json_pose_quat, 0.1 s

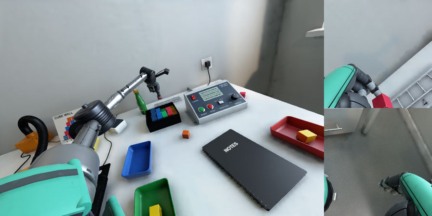R 168 -340 517, -33 0 -94, 94 0 -33, 96, tips 15 -12 123, 21 106 124, 4 106 125, -13 107 122, -28 104 102. L 655 655 823, 5 7 -100, -63 -77 -8, 11, tips 15 -29 124, 16 -65 126, 6 -45 63, -11 -42 56, -22 -42 51. Base. Head 48 15. Camera 232 69 1118, 50 72 -48, 69 -67 -28
{"right": {"position": [0.168, -0.340, 0.517], "rotation": [0.121, -0.696, -0.698, 0.118], "gripper": 0.096, "thumb": [0.015, -0.012, 0.123], "index": [0.021, 0.106, 0.124], "middle": [0.004, 0.106, 0.125], "ring": [-0.013, 0.107, 0.122], "little": [-0.028, 0.104, 0.102]}, "left": {"position": [0.655, 0.655, 0.823], "rotation": [0.039, -0.942, 0.334, -0.013], "gripper": 0.011, "thumb": [0.015, -0.029, 0.124], "index": [0.016, -0.065, 0.126], "middle": [0.006, -0.045, 0.063], "ring": [-0.011, -0.042, 0.056], "little": [-0.022, -0.042, 0.051]}, "base": [0.000, 0.000, 0.000], "head": [0.836, 0.261]}

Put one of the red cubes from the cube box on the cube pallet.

{"left": {"position": [0.658, 0.664, 0.810], "rotation": [0.041, -0.955, 0.294, -0.010], "gripper": 0.000, "thumb": [0.016, -0.042, 0.121], "index": [0.018, -0.051, 0.122], "middle": [0.006, -0.044, 0.063], "ring": [-0.011, -0.043, 0.056]}, "head": [0.835, 0.264]}
